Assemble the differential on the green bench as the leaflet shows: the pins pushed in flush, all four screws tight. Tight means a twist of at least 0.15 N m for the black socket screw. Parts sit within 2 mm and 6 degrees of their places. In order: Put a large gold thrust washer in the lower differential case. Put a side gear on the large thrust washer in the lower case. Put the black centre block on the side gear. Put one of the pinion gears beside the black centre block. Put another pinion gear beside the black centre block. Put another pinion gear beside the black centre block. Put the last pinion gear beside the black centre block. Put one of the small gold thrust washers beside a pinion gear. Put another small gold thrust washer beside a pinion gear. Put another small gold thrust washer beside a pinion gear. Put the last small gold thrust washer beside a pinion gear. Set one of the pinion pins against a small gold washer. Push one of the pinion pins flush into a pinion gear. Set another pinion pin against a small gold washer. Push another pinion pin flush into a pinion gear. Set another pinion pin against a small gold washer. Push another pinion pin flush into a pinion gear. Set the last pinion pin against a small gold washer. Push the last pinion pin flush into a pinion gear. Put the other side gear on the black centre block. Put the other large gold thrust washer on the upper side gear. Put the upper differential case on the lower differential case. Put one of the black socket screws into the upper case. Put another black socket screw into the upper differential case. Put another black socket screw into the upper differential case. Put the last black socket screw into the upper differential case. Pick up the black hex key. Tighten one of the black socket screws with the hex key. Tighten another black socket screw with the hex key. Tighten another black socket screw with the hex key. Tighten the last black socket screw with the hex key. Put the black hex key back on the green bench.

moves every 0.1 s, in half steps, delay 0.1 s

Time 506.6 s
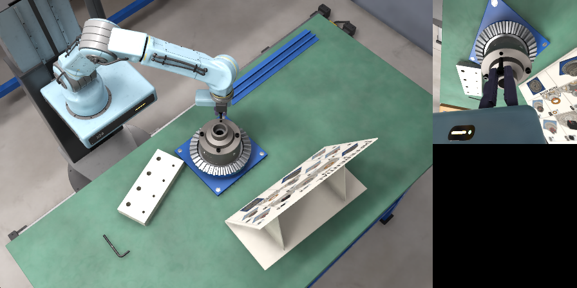C560 R489822458499600500600501494012e412744465

R500516502
R500510502
hold
hold
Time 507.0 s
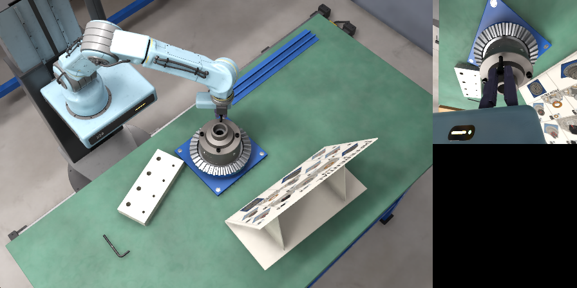C560 R489824458499600500600501494012e413744465

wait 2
R498502498
R498504498
R500504498
R500504500
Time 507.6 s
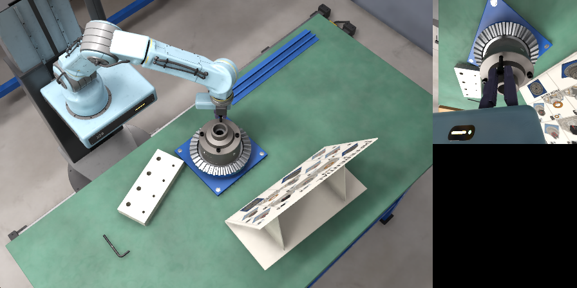C560 R488825458499600500600501494012e413744465

R500504500
R500504502
R500504502
hold
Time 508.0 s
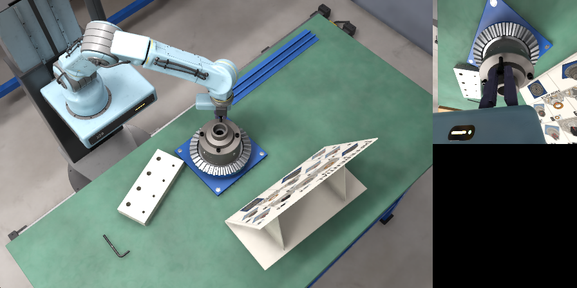C560 R488826458500600500600500494012e413744465

R498502500
R498504500e499502492
R500506500
R500508500
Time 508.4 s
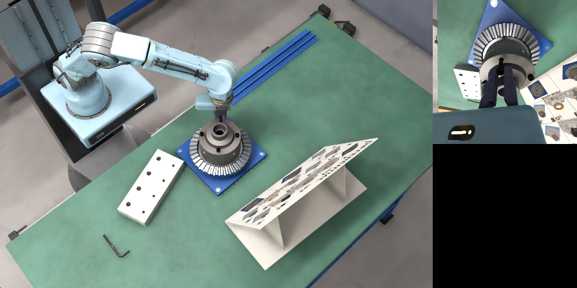C560 R488826458499600500600501494012e413745464

R500510500
R500510500
R502510500
R502508500
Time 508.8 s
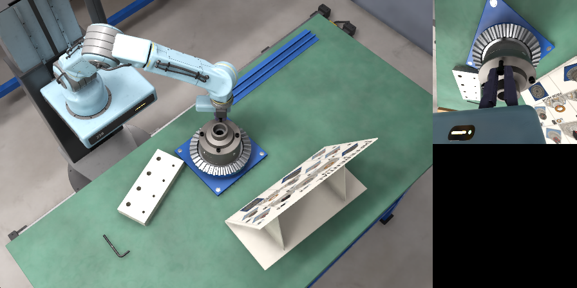C560 R488828458499600500600501494012e413745463

R500508500
R498508500
R500508500
R500506500
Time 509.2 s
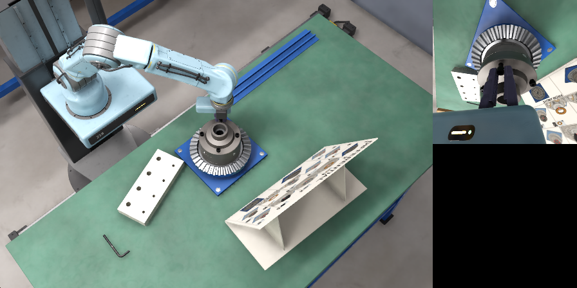C560 R488830458499600500600501494012e414746463

R500506500
R500504500
R500504500
R500504500
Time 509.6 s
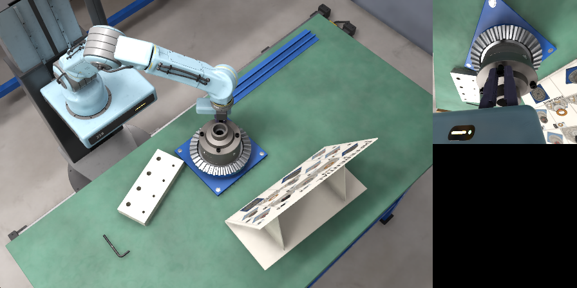C560 R488831458499600500600500494012e414746462

R500506500
R500500500
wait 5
R500500500500500500514
R500500500500502500507
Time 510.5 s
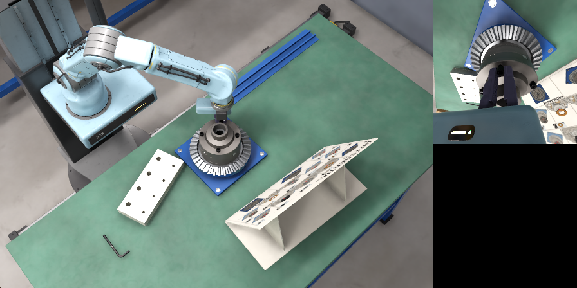C560 R488831458499600500600501494012e415746463

hold
hold
hold
R504498500
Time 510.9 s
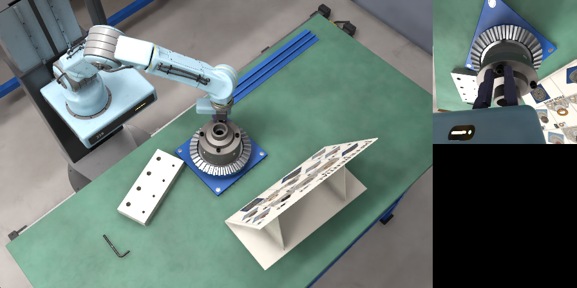C560 R488831458499600500600501493019e415746463

hold
R502500500500498500504
hold
hold
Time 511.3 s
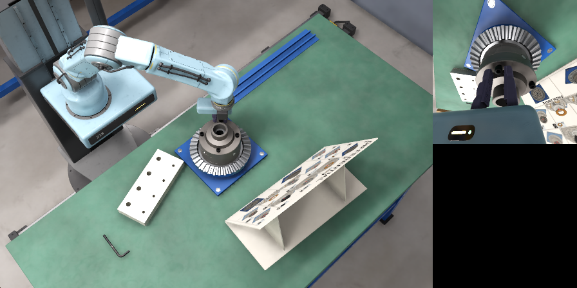C560 R489831458499600500600501494023e415747463

R500498500500502500497
hold
R500500500
hold
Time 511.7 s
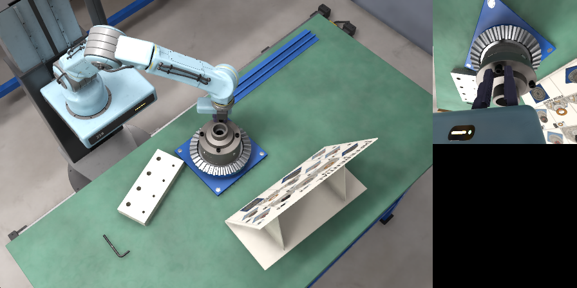C560 R489831458499600500600501493020e415746463

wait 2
R500492500
R500484500
R502474500
R500468498
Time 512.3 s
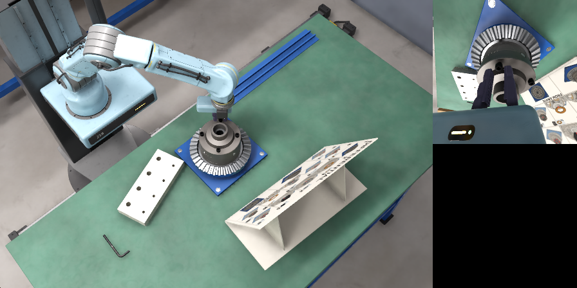C560 R489828458499600500600501493020e414745464

R494460494500498500500
R485458487502496500500
R472470472504490500500
R459488455504488500500
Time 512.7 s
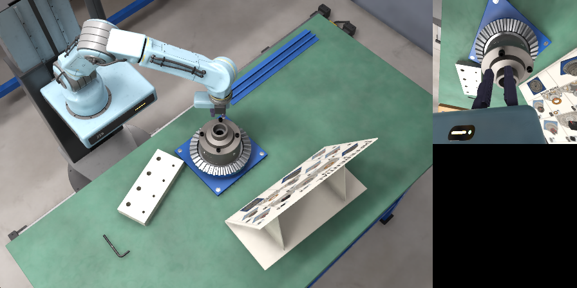C560 R487820456500600501600500496020e411743465

R450496446504486500500
R446496444506484500500e456494473
R446496444506484500500
R444496442506484500500
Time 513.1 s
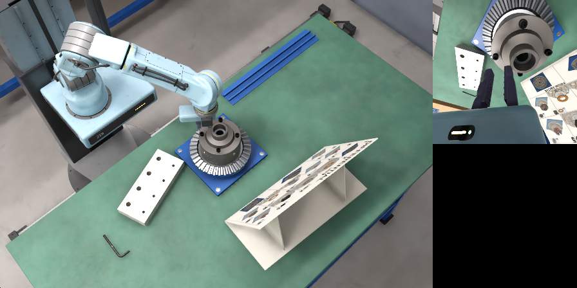C560 R475819444499600505600500508020e402741461

R445498448506484500500
R448504444506484502500
R450510442508484503500
R452516444510486505500e477516460
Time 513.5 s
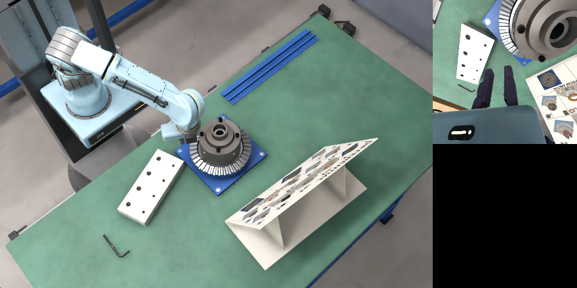C560 R462819430497599510598500521020e393741454

R452518443512488505500
R452520441512488505500
R452520443512488507500
R452522444512488507500
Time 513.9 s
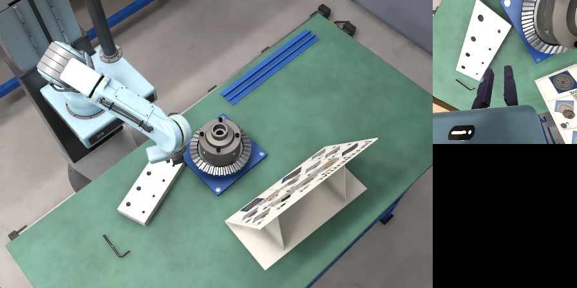C560 R453823419493598517595502530020e389744447

R452522442512488505500
R452520444512488505500
R452520444512488507500e487534461
R452524444512488507500
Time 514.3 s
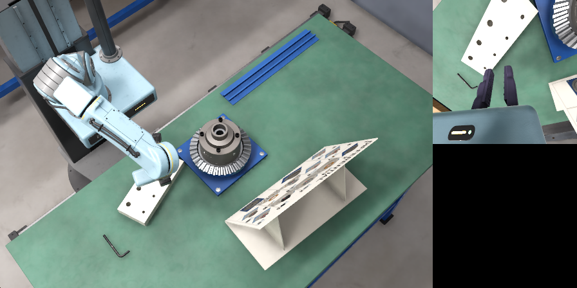C560 R442828407487596526592502539020e386750439

R452526442512488505500
R454526443512488505500
R450524442512488507500
R448522442510488507500
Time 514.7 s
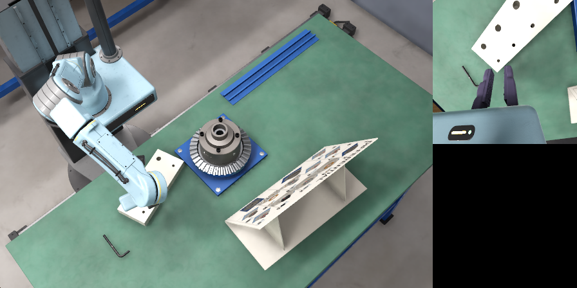C560 R431833394480592533588502548020e384759431

R450520444510488505500
R452520444512488505500
R454522447512488507500
R455526449512488507500e508554467
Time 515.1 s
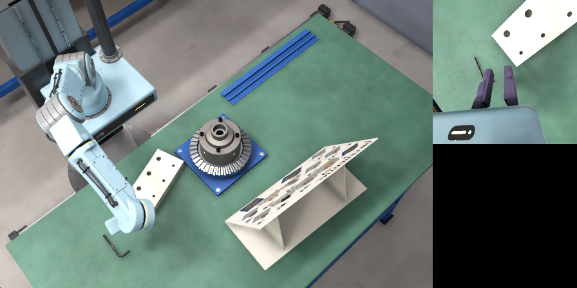C560 R418838380472588539582501557020e385770422

R461536453512490507500
R465544457511494509500
R472544464509494509500
R478540466508494507500
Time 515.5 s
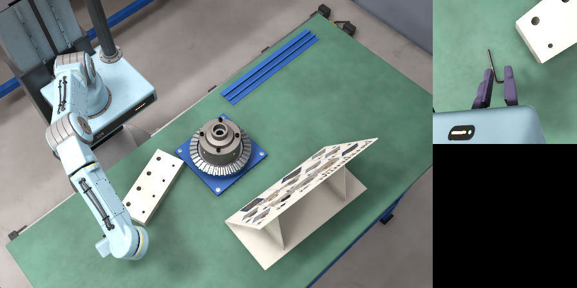C560 R411846371466583544579500561020e388780417

R482536473508496507500
R489536481506498504500
R495534490
R496530496
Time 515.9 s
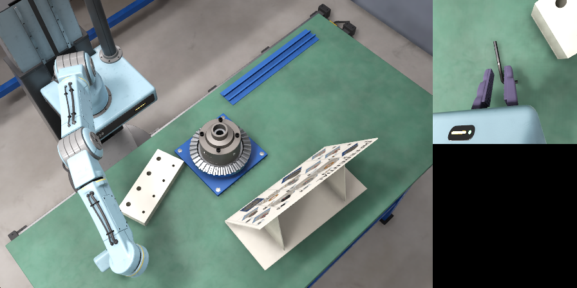C560 R408855366462579548578500563020e392794413

R500526500
R502520500500500502500
hold
hold
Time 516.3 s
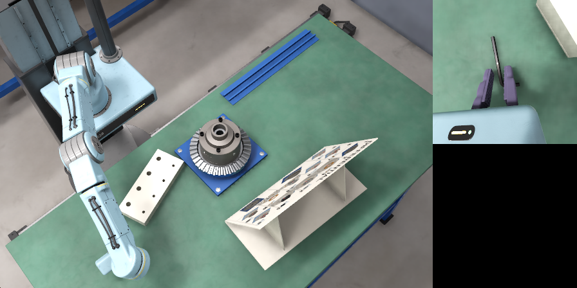C560 R408859366461579547578501563020e392797412

hold
hold
R500502500500500500497
R496504498
R494506498
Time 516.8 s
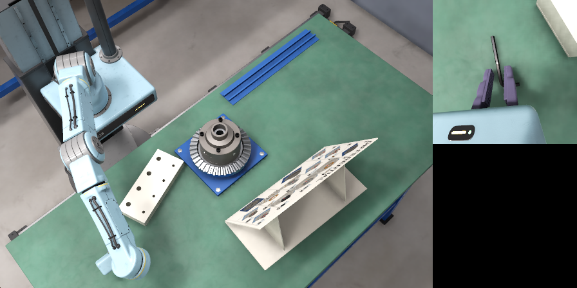C560 R407859366461579547578501563020e392797412

R496506498
R500504498500500500507
R500504498
hold
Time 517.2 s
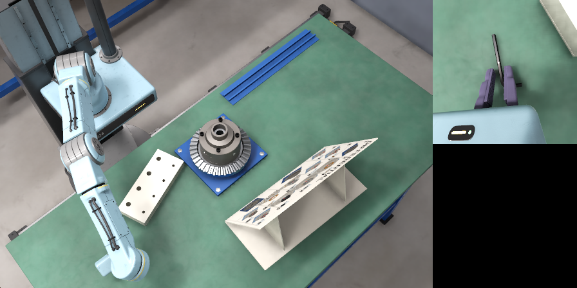C560 R407860365461579547578501563017e392797411

R500502500
R500502500
R500504500
hold
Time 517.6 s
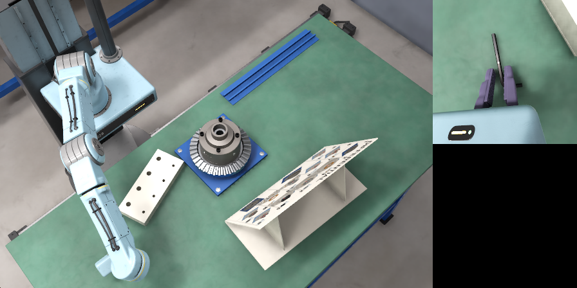C560 R407861365461579547578501563017e392798411

R500502500
R500502500
R500504500
hold
R500500500
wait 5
R498500500500500500497
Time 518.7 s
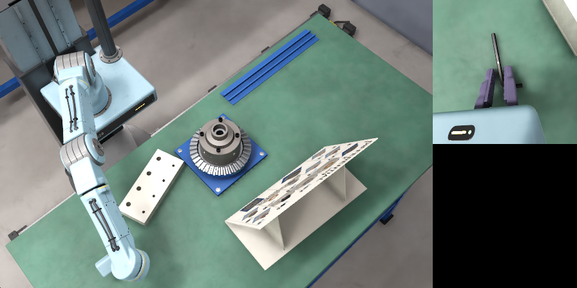C560 R407861365461579547578501563017e392798411

R496502498500500500493
R494502498
hold
R496502498
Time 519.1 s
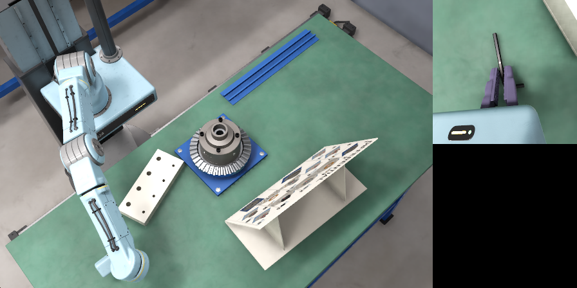C560 R407861365461579547578500563010e392798411

hold
hold
R498502498500500500490
hold
hold
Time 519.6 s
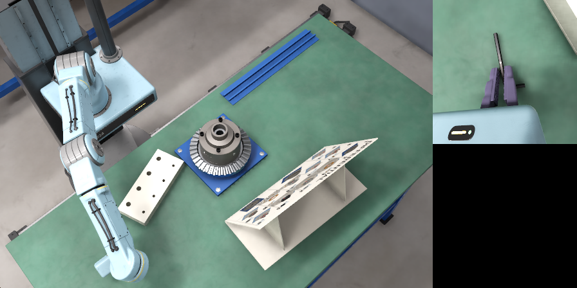C560 R406861365461579548578500563010e392798411

hold
hold
hold
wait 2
R498494500
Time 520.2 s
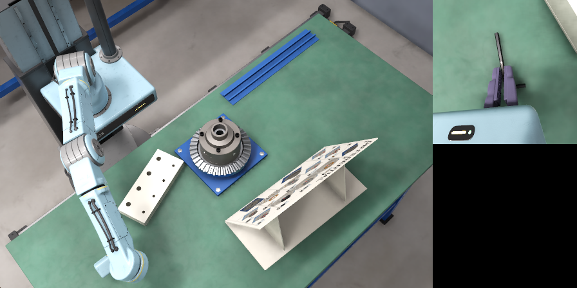C560 R406861365461579548578500563006e392799411

R498486500
R500476500498500498500
R504470500496498496500
R506464504491498491500
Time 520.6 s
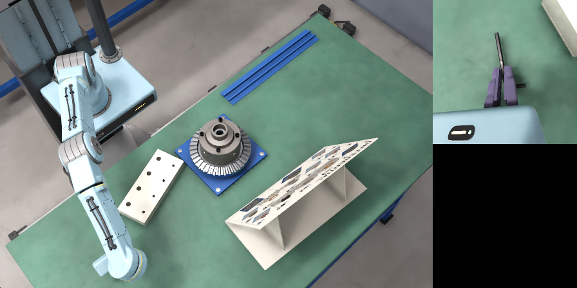C560 R406857365462580546577500564006e391794412

R510460507483498487500
R513458509479498483500
R517460509477496480500
R517460511475496478500
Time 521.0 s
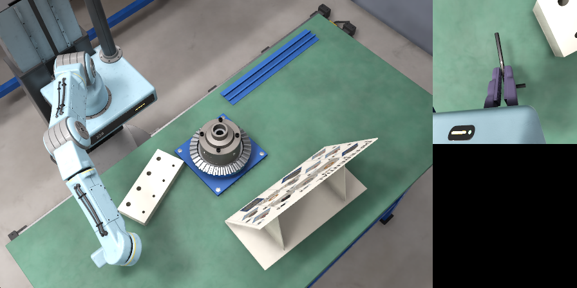C560 R409848366471590533576500565006e383779417

R517460515475496478500
R517470517477496478500e448444528
R519480517478496476500
R519486517480496477500
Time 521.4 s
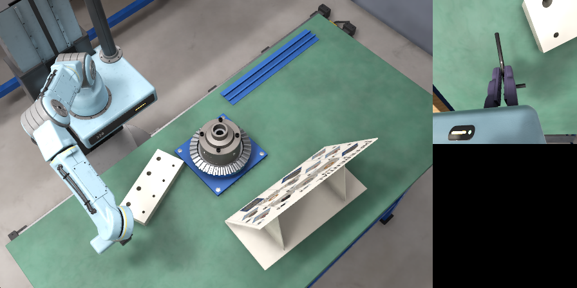C560 R413841370487598515574500568006e372766423

R519486519479496479500
R517484521477496478500
R516482523478496476500
R516484523478494476500
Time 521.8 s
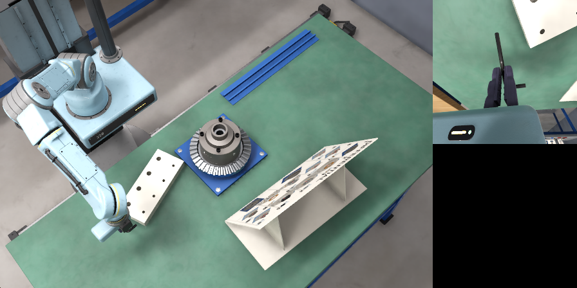C560 R417838375503600498571499570006e363756431

R517484521477494478500
R515484521477496478500
R515484521478496476500
R513488521480494477500
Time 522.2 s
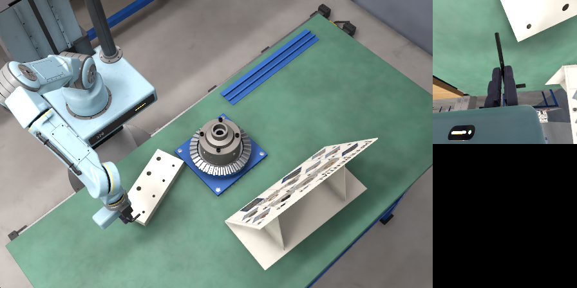C560 R421834379520596481569500573006e357749439

R515492521480494477500e470480526
R513498521480494477500
R510504523480494477500
R510506523480494475500
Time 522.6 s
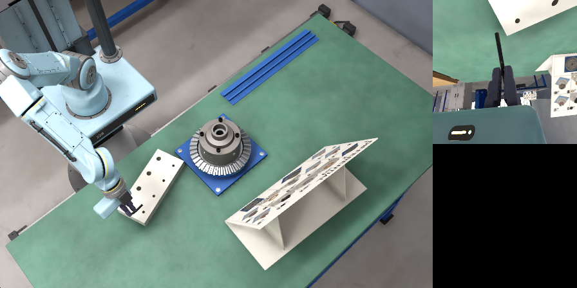C560 R423834384537587468565500576006e352745445

R510504523480494475500
R510504523482492477500
R512504523482492477500
R509506521484494477500
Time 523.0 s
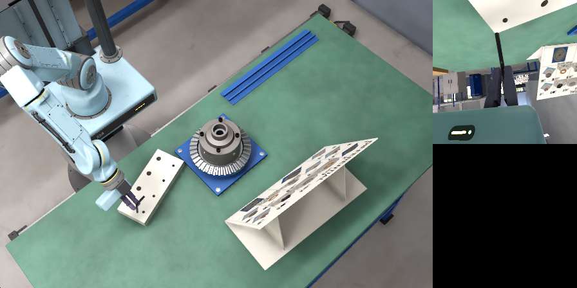C560 R425835389552575460561500579006e355741449

R505508516485494481500
R501514512487494485500
R503520508491494489500
R502520504
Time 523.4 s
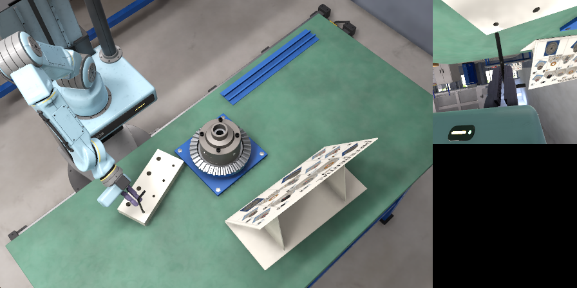C560 R427838392564562455557500582006e362739450

R498516500
R500508500
hold
hold
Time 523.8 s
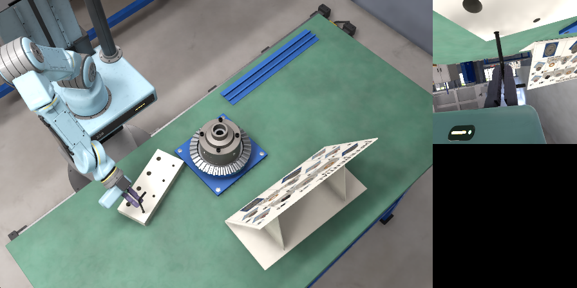C560 R427840392564562455557500582006e363741448

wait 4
R498502500
hold
R500500500
hold
hold
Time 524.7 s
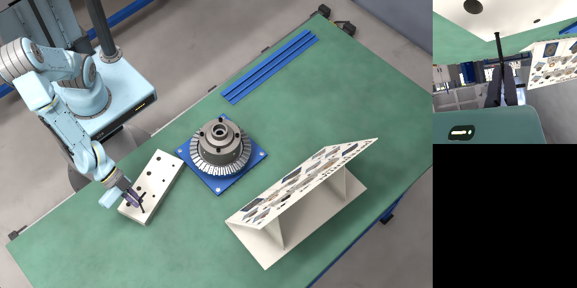C560 R427840392564562455557500582006e363741448

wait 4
R498498500
hold
R498498500
R498500500
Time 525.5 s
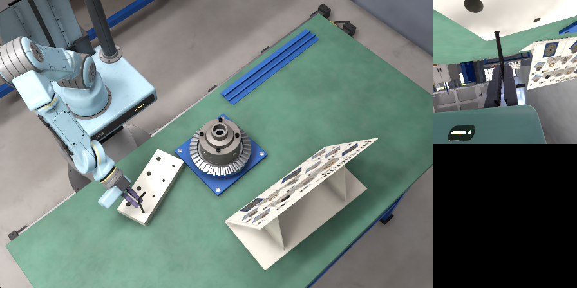C560 R426840392564562455557500582006e363740449

hold
R500502500
R500502500
R498502500
R498504502
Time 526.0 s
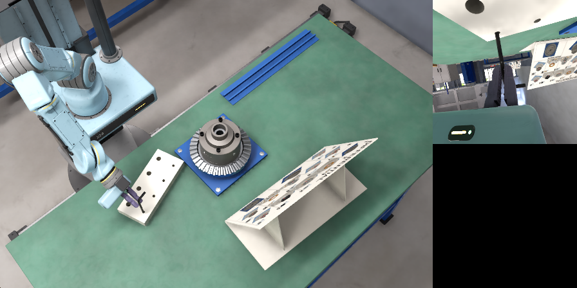C560 R426840392565562455557500582006e363741449

R500506502
R502506500
R500508500
R500508500
